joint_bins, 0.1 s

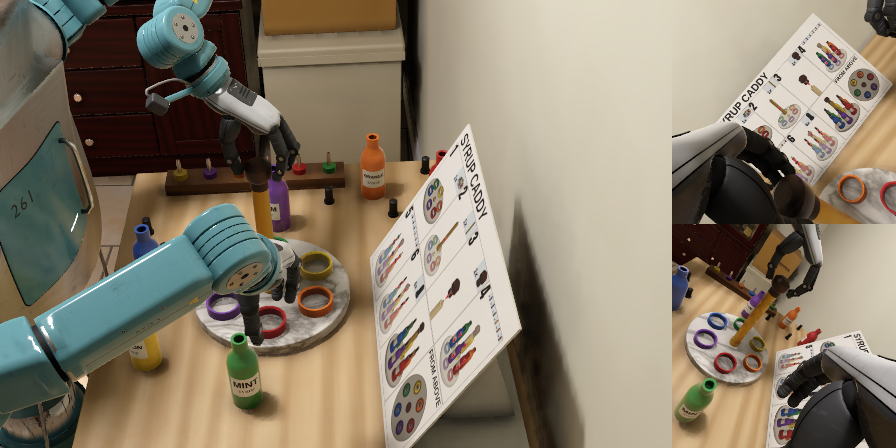R joints 92 43 -76 89 110 -72 -40, 510 -145 247, 0 0 -100, 11 99 0, 59, tips 15 10 124, 21 84 125, 4 84 125. L joints 130 35 -113 134 71 -77 105, 416 121 258, 0 1 -100, -100 -7 0, 43, tips 16 -17 125, 24 -75 126, 6 -76 125. Torso joints 325. Base. Camera 789 -874 1026, -20 74 -64, 97 23 -4

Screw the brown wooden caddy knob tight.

128 128 128 128 128 128 128 159 128 128 128 128 128 128 128 128 128 128 128 128 128 128 128 128 93 128 128 128 128 129 128 128 128 128 128 128 128 128
